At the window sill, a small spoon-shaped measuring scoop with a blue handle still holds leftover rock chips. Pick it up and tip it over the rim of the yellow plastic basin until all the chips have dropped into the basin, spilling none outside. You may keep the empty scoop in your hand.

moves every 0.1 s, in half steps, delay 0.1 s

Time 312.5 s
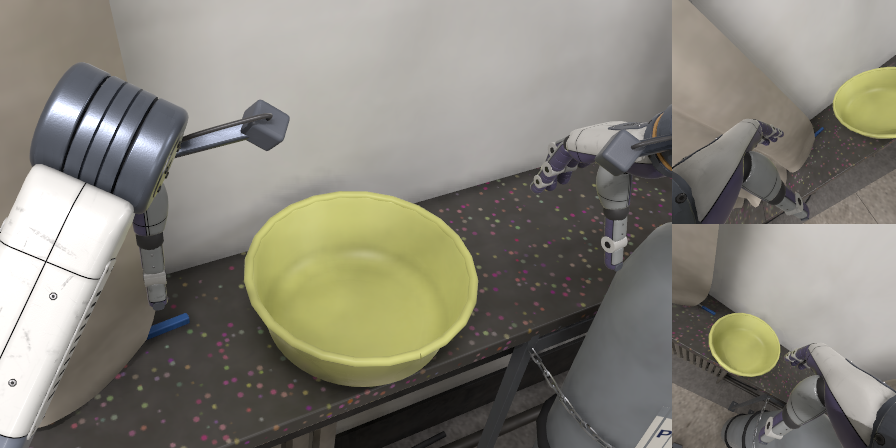C544 R567624382500600500461500592096t515488623i521606624m504606625r487607622l472604602e656602369 L464618359500600500539500408096t515512623i521394624m504394625r487393622l472396602e446618275

hold
B501500494
B505500480
B510501462
B514501447
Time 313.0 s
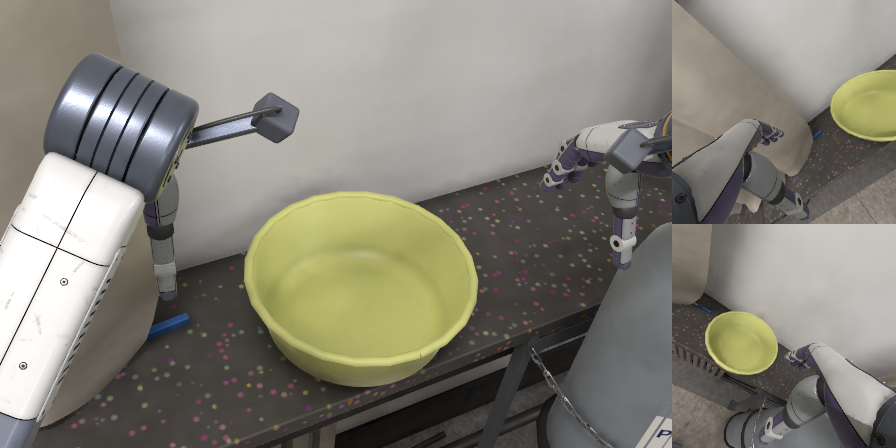C544 R571624382500600500464500593096t515488623i521606624m504606625r487607622l472604602e658602368 L467617364500600500536500407096t515512623i521394624m504394625r487393622l472396602e447618279

B517501438
B517502438
B514503445
B509503461
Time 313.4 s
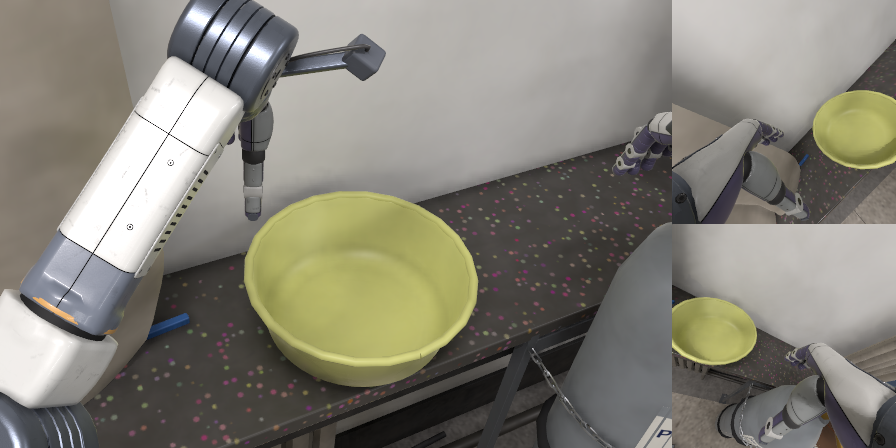C544 R592625391500600500481500598096t515488623i521606624m504606625r487607622l472604602e674602359 L486618391500600499519499402096t515512623i521394624m504394625r487393622l472396602e450618308

B505501479
hold
hold
hold
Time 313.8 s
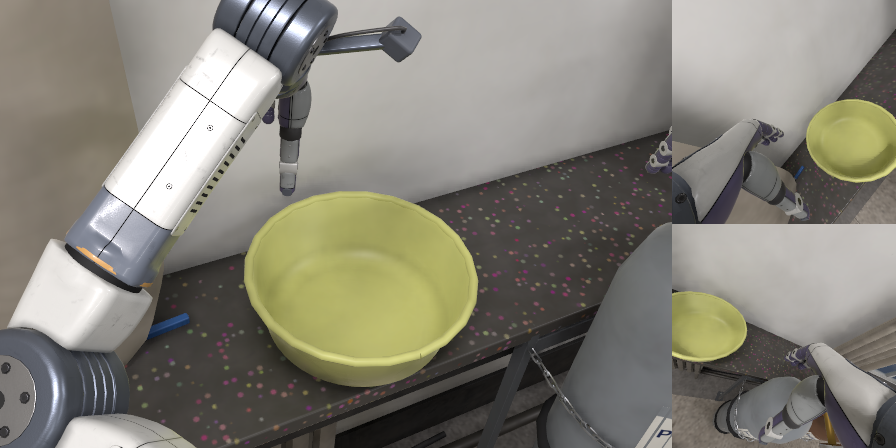C544 R598624391500600500487500599096t515488623i521606624m504606625r487607622l472604602e680602355 L492617397500600500513500401096t515512623i521394624m504394625r487393622l472396602e453618321

hold
hold
hold
hold
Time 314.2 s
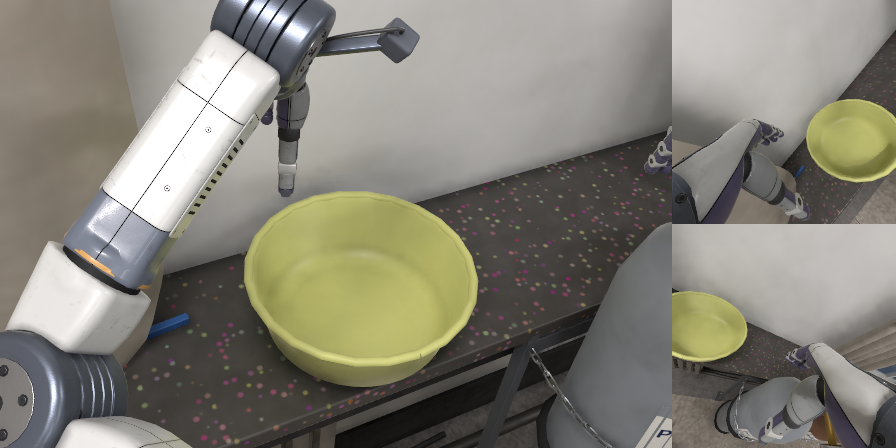C544 R598624391500600500487500599096t515488623i521606624m504606625r487607622l472604602e680602355 L492618397500600500514500401096t515512623i521394624m504394625r487393622l472396602e453618320

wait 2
Li501500500r500511501l500502501
Li502500500m501500500r500542494l502524507
Li502500500m502500500r502563467l506554496
Lr503551448l507561468
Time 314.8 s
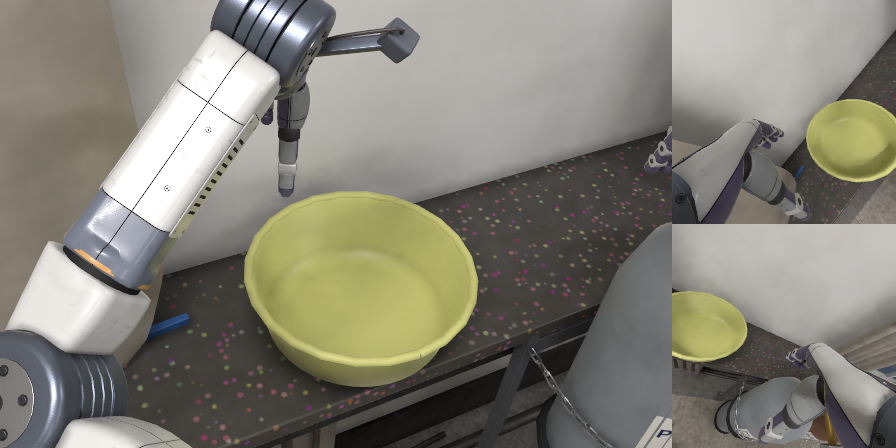C544 R598624391500600500487500599096t515488623i521606624m504606625r487607622l472604602e680602355 L492618397500600500514500401096t515512623i522395624m504394625r487410622l472402605e453618320

Lr502523457l505538455
Ll501511465
Ll500500486
Lt500499500i501501500m500501500r500499495l500499494
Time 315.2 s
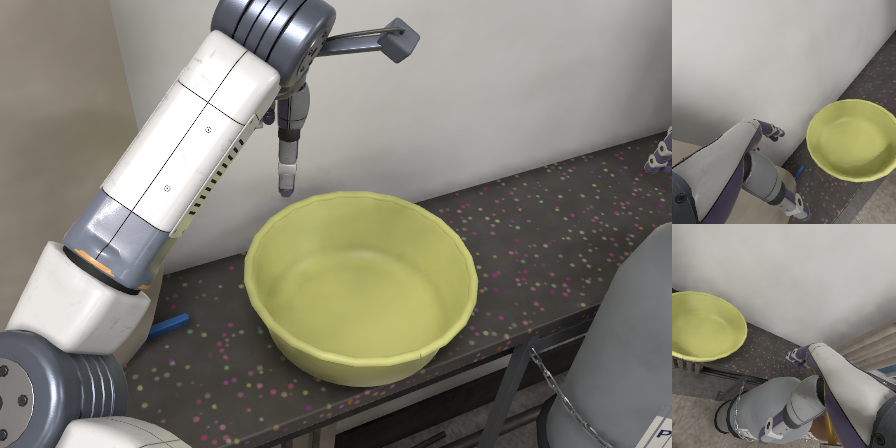C544 R598624391500600500487500599096t515488623i521606624m504606625r487607622l472604602e680602355 L492618397500600500514500401096t515512623i523394624m506394625r490460571l479462566e453618320

L501508504t500488501i501515501m500512500
L500520510500498503500i500515501
L497536518498494504500t500486501i500513500m500512500
L496548527497492505500t500488500i500512500m500512500
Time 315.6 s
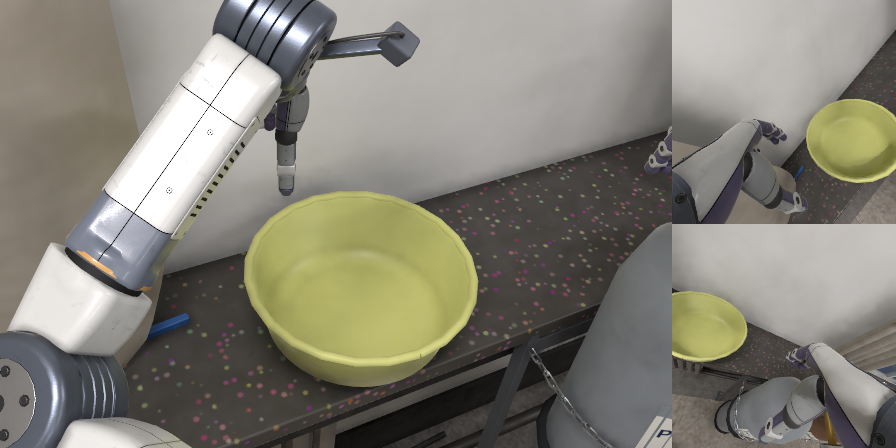C544 R598624391500600500487500599096t515488623i521606624m504606625r487607622l472604602e680602355 L492619397500600500514500401088t515505624i524404626m506401625r490460567l478461560e453619320

L493566536495490507500t500487500i500512500m500512500
L490578542496488508500t500488500i500512500m500512500
L484586544496488511500t500488500i500512500m500512500
L480588545496486511500t500490500i500505500m500512500
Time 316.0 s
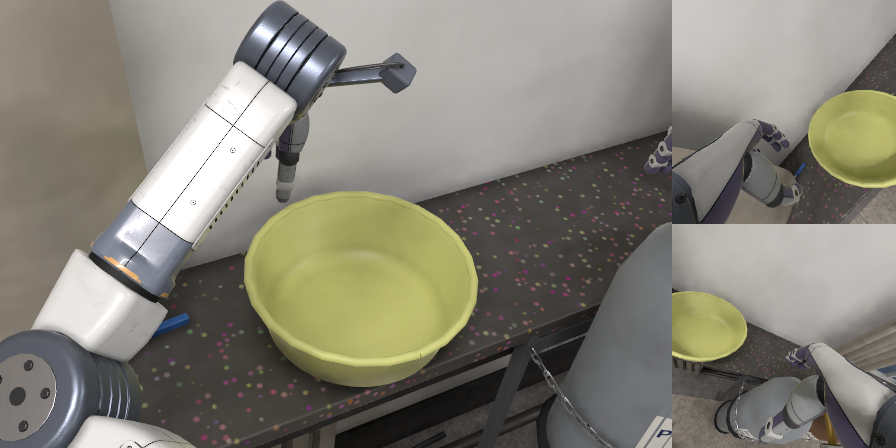C544 R598624391500600500487500599096t515488623i521606624m504606625r487607622l472604602e680602355 L491633404495600497521498402053t515488624i524421625m506418625r490460566l478461560e455623323

L476586543496486511500t500491500i500505500m500505500
L473586543496486511500t500498500i500503500m501505500e514520517
L470586542496486511500t500497500
L469586541498486510500t500497499i500502499m500504499r500500499l501500499
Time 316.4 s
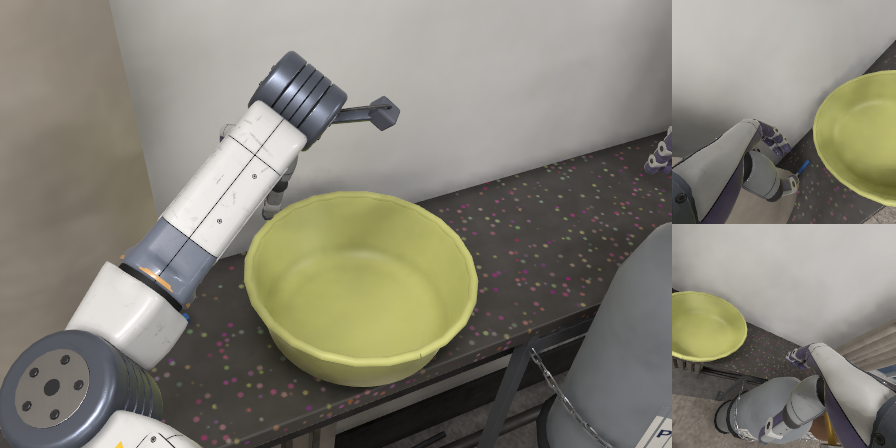C544 R598624391500600500487500599096t515488623i521606624m504606625r487607622l472604602e680602355 L485651414488599492531496405034t515477625i524429625m506428625r490460566l478461560e458629327

L465586539498486510500t501489498i499506499m500506498r500500497l501500497
L462588536496486511500t500499500i500500501m499500500r500501500l501500500
L460584533496486511500i500498501m500499501r500500501l500500501
L458588531495486512500m500497501
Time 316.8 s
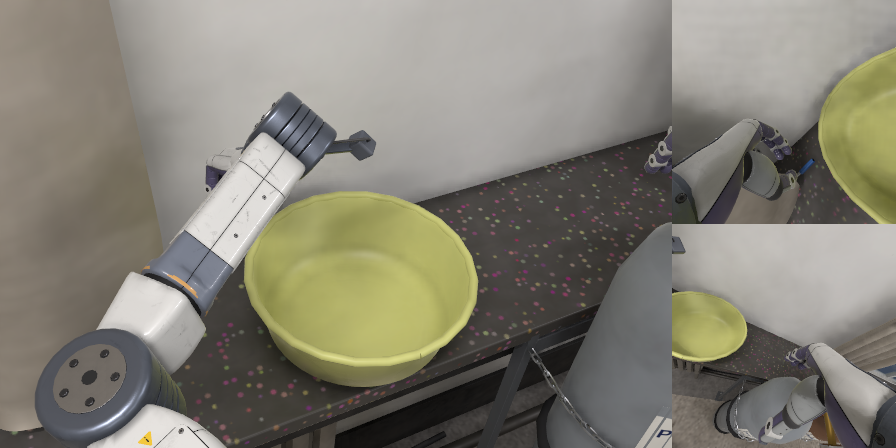C544 R598624391500600500487500599096t515488623i521606624m504606625r487607622l472604602e680602355 L478669422481597488541496409023t516471623i523434625m506433624r490460565l479461558e462635331

L459588529496486511500
L459588526496486511500t500501500e533522525
L457586520498490510500
L457586514
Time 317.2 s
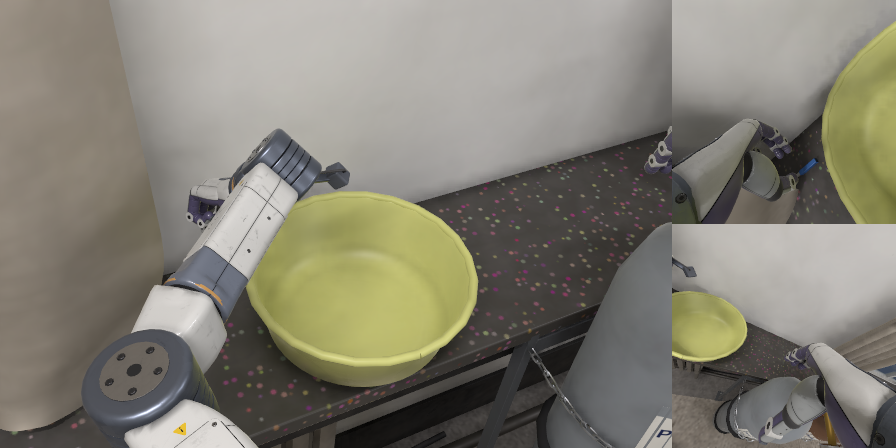C544 R598624391500600500487500599096t515488623i521606624m504606625r487607622l472604602e680602355 L469688428475595481551496414030t515475624i524430626m506430625r490460566l479461560e469641336

L462580508
L468568503
L477552498
L483540495
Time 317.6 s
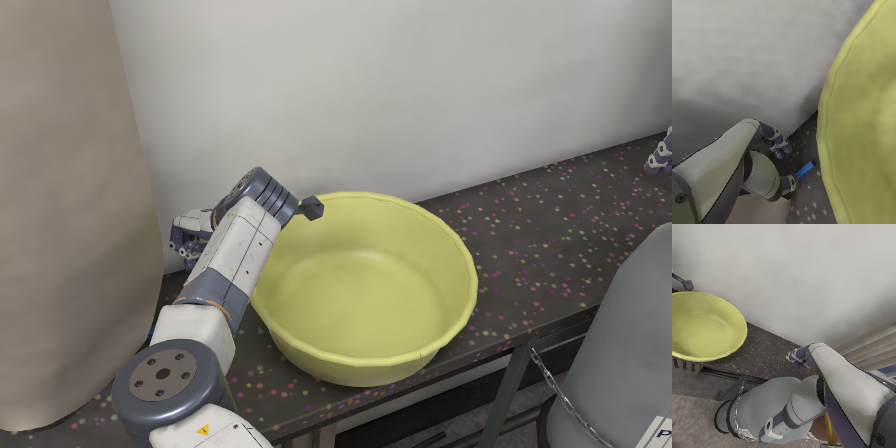C544 R598624391500600500487500599096t515488623i521606624m504606625r487607622l472604602e680602355 L461705430474594480553497415030t515475624i524430626m506430625r490460566l479461560e473647337

L492522496
L499508498
hold
hold
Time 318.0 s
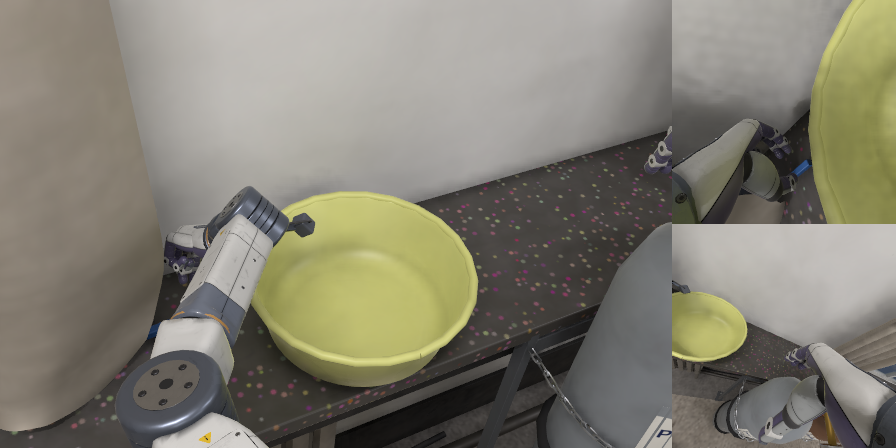C544 R598624391500600500487500599096t515488623i521606624m504606625r487607622l472604602e680602355 L459710430473594481552497415030t515475624i524430626m506430625r490460566l479461560e473650336

L500500500
L497504500
L494510499
L492520499
L487526497501500502500
L483536498
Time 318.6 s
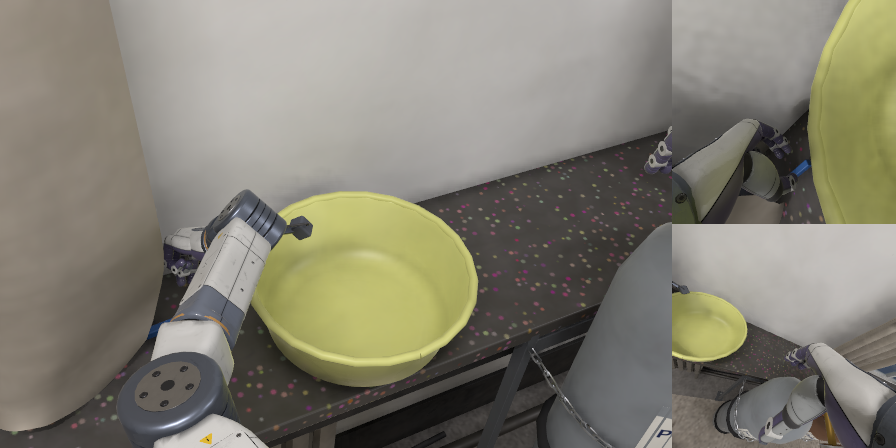C544 R598624391500600500487500599096t515488623i521606624m504606625r487607622l472604602e680602355 L458713429473594481552497415030t515475624i524430626m506430625r490460566l479461560e474651336

L482542497503500500500
L483544495503502500500
L485544497
L487538497501500502500
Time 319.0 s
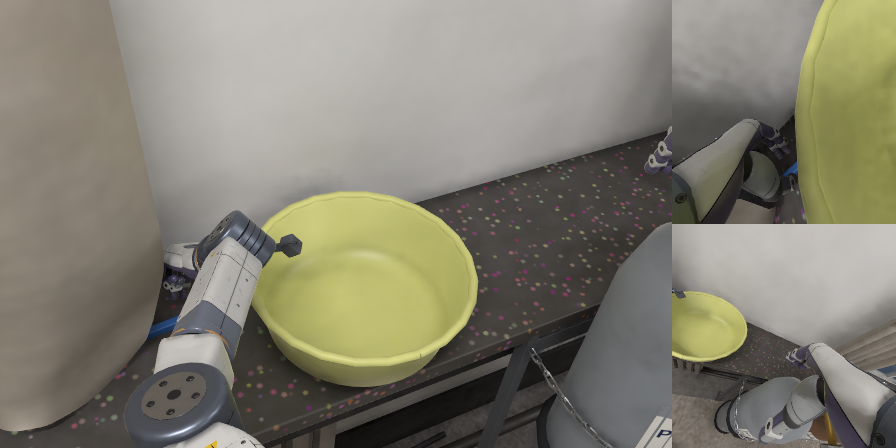C544 R598624391500600500487500599096t515488623i521606624m504606625r487607622l472604602e680602355 L454721429473595482552499415030t515475624i524430626m506430625r490460566l479461560e475654335

L492530499
L495522497
L499514498
L497506500
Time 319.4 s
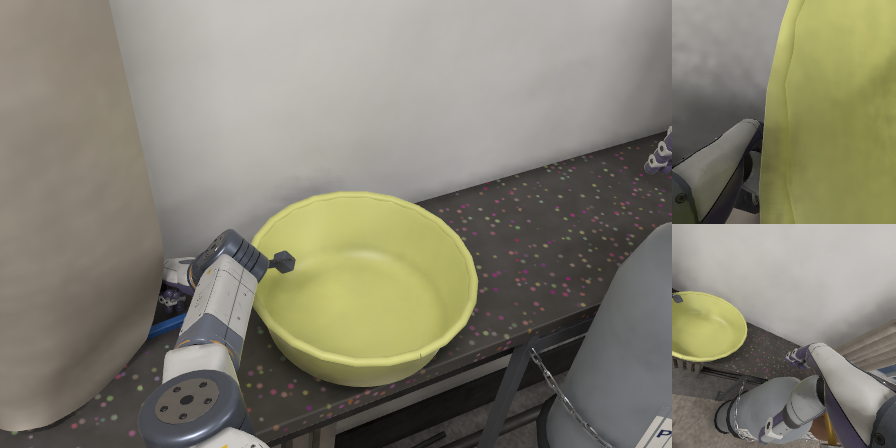C544 R598624391500600500487500599096t515488623i521606624m504606625r487607622l472604602e680602355 L452728428472594483552500415030t515475624i524430626m506430625r490460566l479461560e477657336

hold
L499504498500500500500
hold
hold
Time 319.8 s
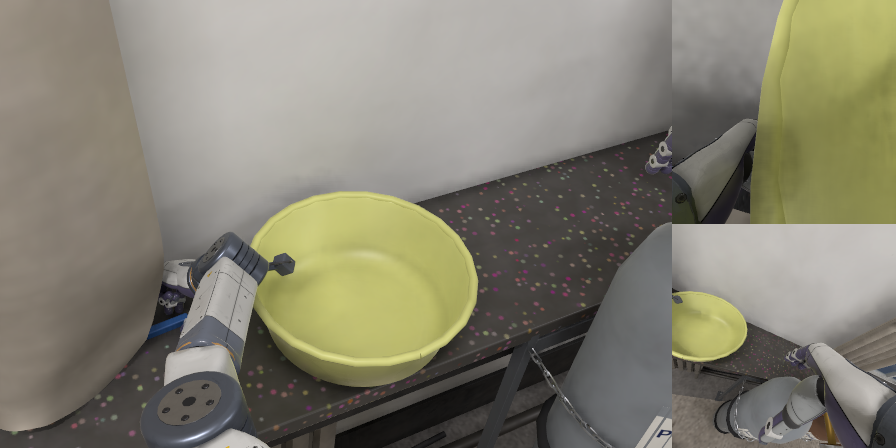C544 R598624391500600500487500599096t515488623i521606624m504606625r487607622l472604602e680602355 L452728428472595483552500415030t515475624i523431626m506430625r490460566l479461560e477657336

L500502500t500496500i500505500m500505500
L500500500
Lt500496500i500506500m500505500
L500500500t500496500i500506500m500505500
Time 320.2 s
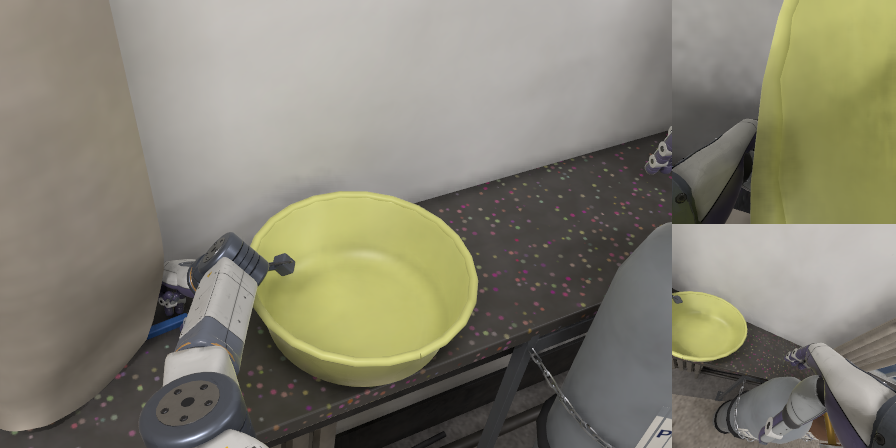C544 R598624391500600500487500599096t515488623i521606624m504606625r487607622l472604602e680602355 L452728428472595483552500415024t515473624i523433626m506434625r490460566l479461560e477657336

Li500506500m500505500
Lt500497500i500507499m500505500
Lt500496500i500507499m500505500
Lt500496500i500506500m500505500
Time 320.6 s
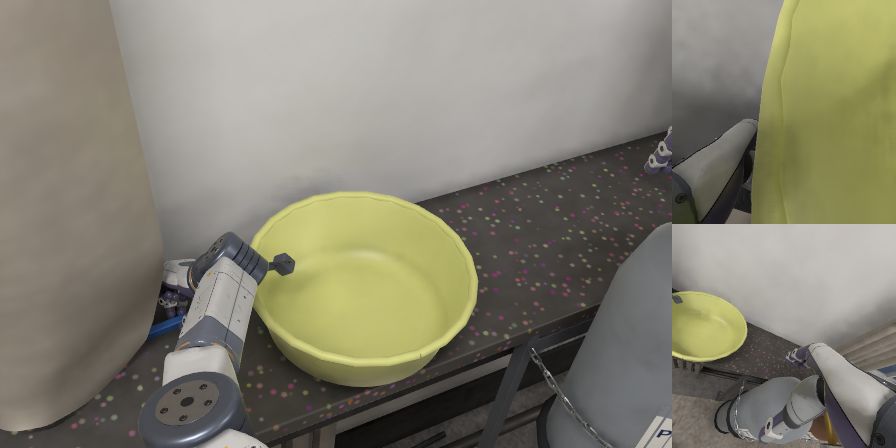C544 R598624391500600500487500599096t515488623i521606624m504606625r487607622l472604602e680602355 L452728428472595483552500415014t515469624i524440626m506440625r490460566l479461560e477657336

Lt500501500i500499500m500503500
Lt500495499i499501499m500501499r500500499l500500499
Lt501490497i499503498m500503498r500500497l500500498
Lt501487496i499506498m500504497l501500497
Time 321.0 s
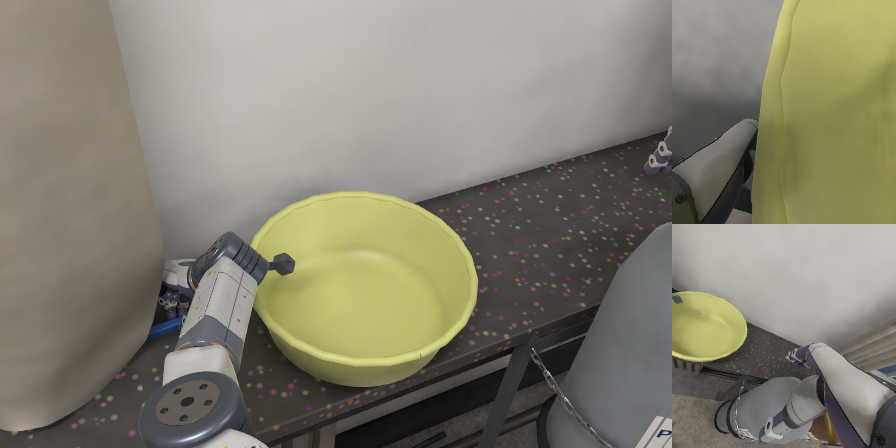C544 R598624391500600500487500599096t515488623i521606624m504606625r487607622l472604602e680602355 L452728428472595483552500415012t515469625i524442625m506442626r490460566l479461560e477657336

L500496500r500500497
L500490500i499507498m499506498r500500497l501499497
L503484503r500500497e494486502
L505480506r500500497l500500498
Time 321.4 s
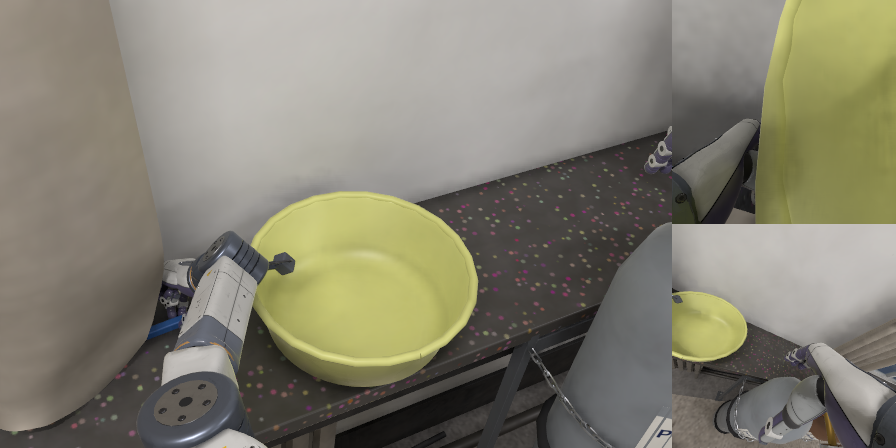C544 R598624391500600500487500599096t515488623i521606624m504606625r487607622l472604602e680602355 L452727428472595483552500415010t515467624i524443625m507442625r490460562l479461556e477657336

L505478509i499506498m500506497r500500497l500500498
L505480509
L506484508t501488497r500499497l500499498
L504490505
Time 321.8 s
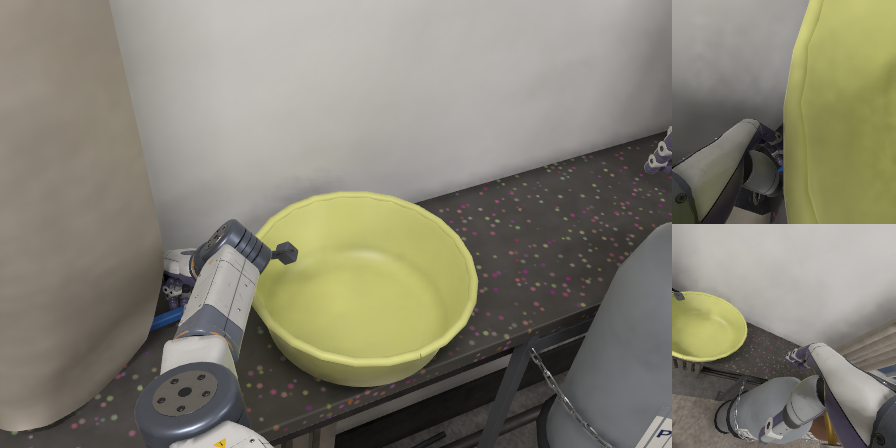C544 R598624391500600500487500599096t515488623i521606624m504606625r487607622l472604602e680602355 L453723430472595483552500415010t515467624i524443625m506443625r490460559l479460554e476654337

L503494503
Lr500499499l500499499
hold
hold
L504494505r499499499l500500499
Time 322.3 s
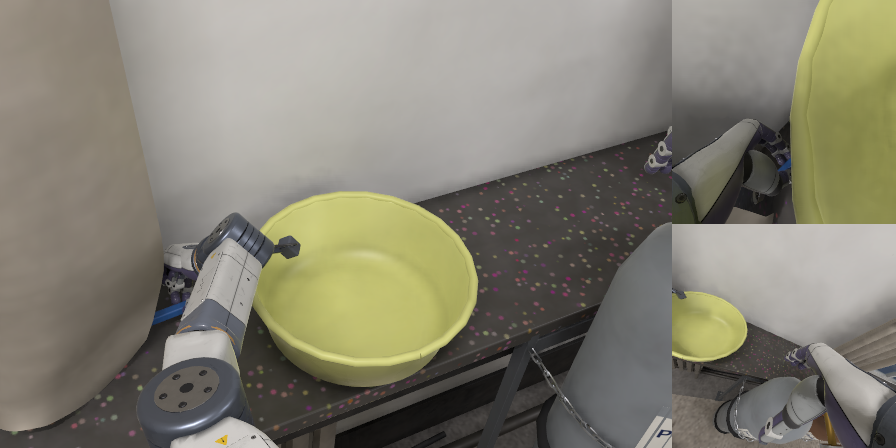C544 R598624391500600500487500599096t515488623i521606624m504606625r487607622l472604602e680602355 L453721431472595483552500415010t515467624i524443625m507442625r490458557l478458552e477654337

L509484508
L514472514
L517464517
L519458520
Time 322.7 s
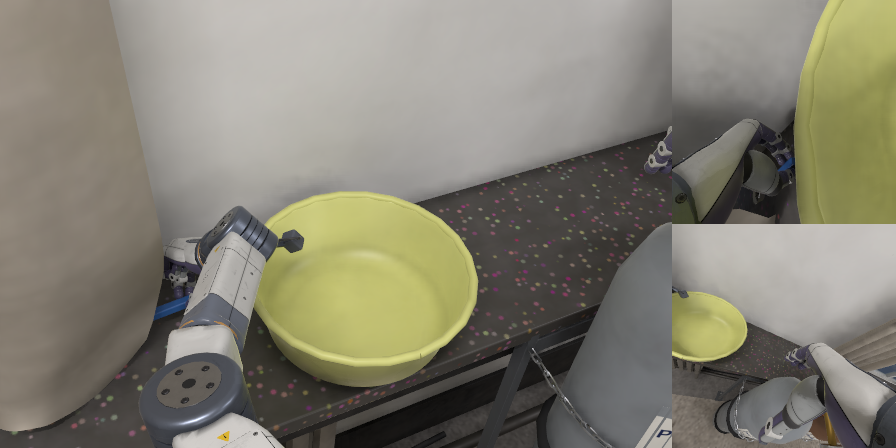C544 R598624391500600500487500599096t515488623i521606624m504606625r487607622l472604602e680602355 L455719432472595483552500415010t515467624i524443625m507442625r489458556l478458551e478653338

L521456519
L520452518
L518452516
L519450513
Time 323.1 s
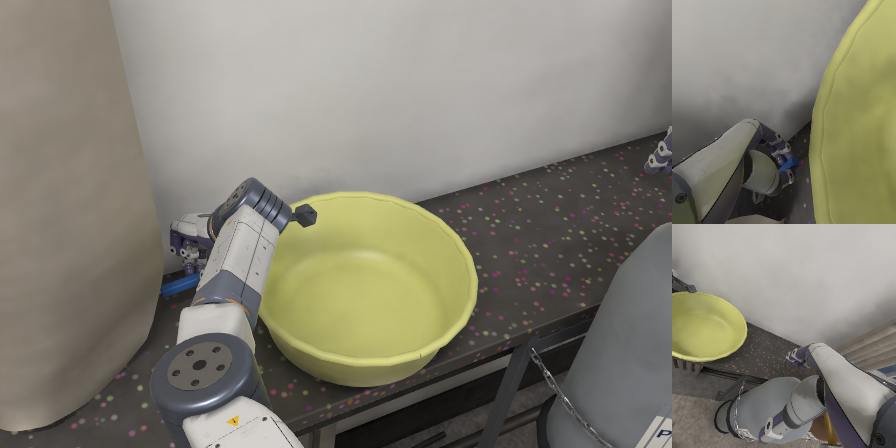C544 R598624391500600500487500599096t515488623i521606624m504606625r487607622l472604602e680602355 L459709436472595483552500415010t515467624i524443625m507442625r489458556l478458551e480649341

L520452512
L524454514t502488496r500499500
L528454516
L534454516
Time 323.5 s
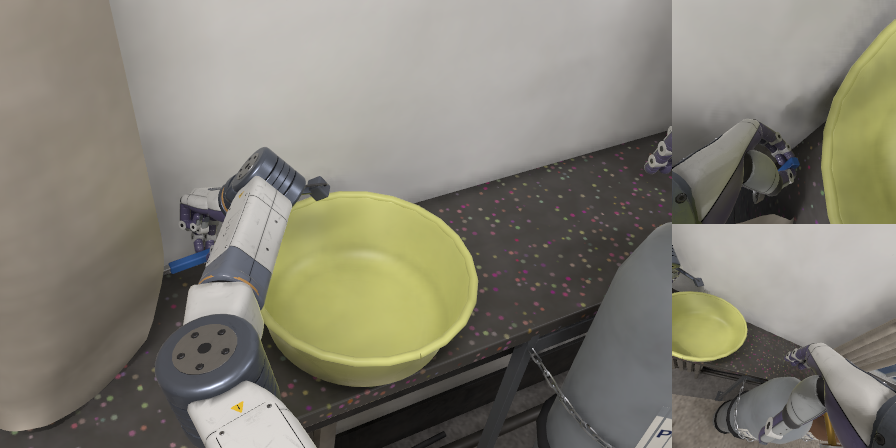C544 R598624391500600500487500599096t515488623i521606624m504606625r487607622l472604602e680602355 L464699439472595483552500415010t515467624i524443625m507442625r489458556l478458551e482644344

L541452518
L556452521e532470520
L567454522
L580462522500502500500
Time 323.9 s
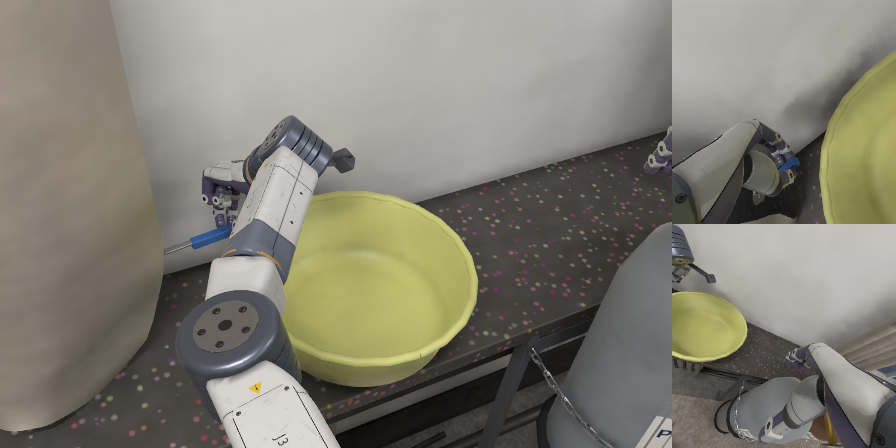C544 R598624391500600500487500599096t515488623i521606624m504606625r487607622l472604602e680602355 L473689443472595483552500415009t515467624i524443625m507442625r490457556l478458551e487639347

L587472522500504500500
L591482516500504500500
L594494511498504501500
L590504509500504500500
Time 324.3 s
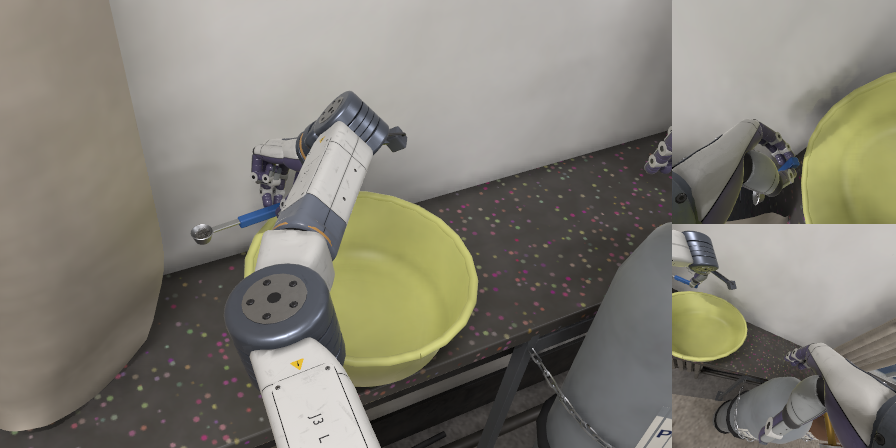C544 R598624391500600500487500599096t515488623i521606624m504606625r487607622l472604602e680602355 L491683447472595484550500414009t515467624i524443625m507442625r490457556l478458551e497636352

L580510507500504500500
L567512502
L554510500500502500500
L536508499
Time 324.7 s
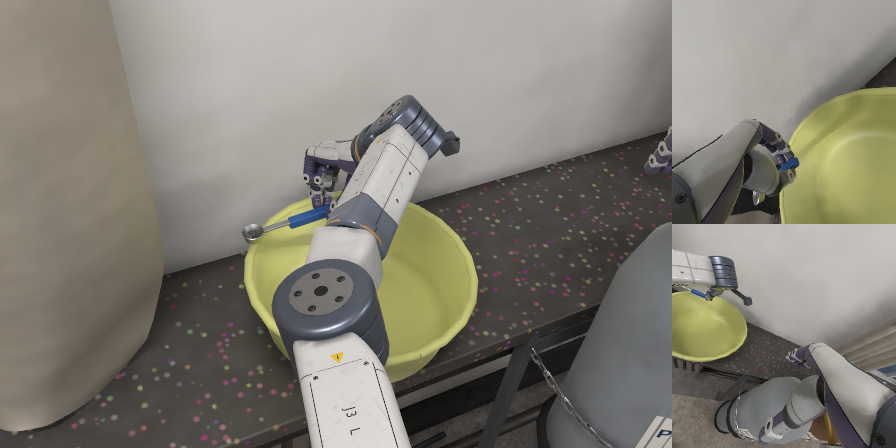C544 R598624391500600500487500599096t515488623i521606624m504606625r487607622l472604602e680602355 L506684448471595484548500412009t515467624i524443625m507442625r490457556l478458551e507637354

L526506500
L513504500
hold
hold
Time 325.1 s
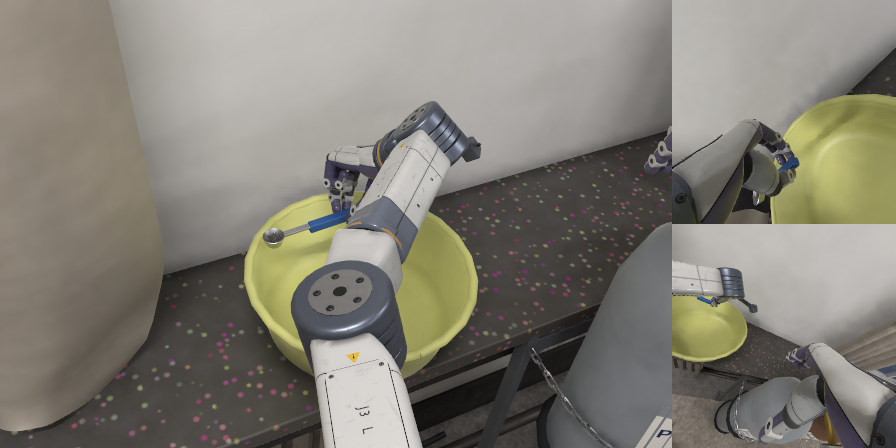C544 R598624391500600500487500599096t515488623i521606624m504606625r487607622l472604602e680602355 L514685448471595485547500412009t515467624i524443625m507442625r490457556l478458551e511638355

hold
L508496501503500495500e489490499
L517492502508500488500e477494498
L527486501512500480500
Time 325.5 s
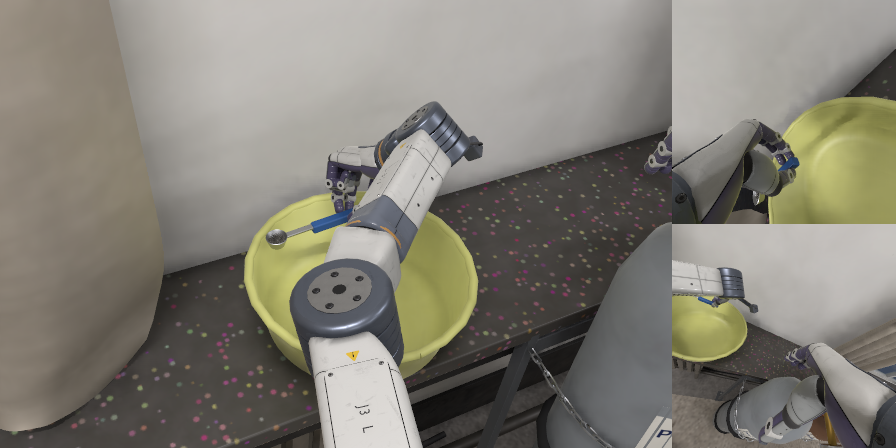C544 R598624391500600500487500599096t515488623i521606624m504606625r487607622l472604602e680602355 L515685448473595485548500412009t515467624i524443625m507442625r490457556l478458551e510637355

L533484499515500475500
L536480499519500469500
L534480498522500467500
L530482496522498467500
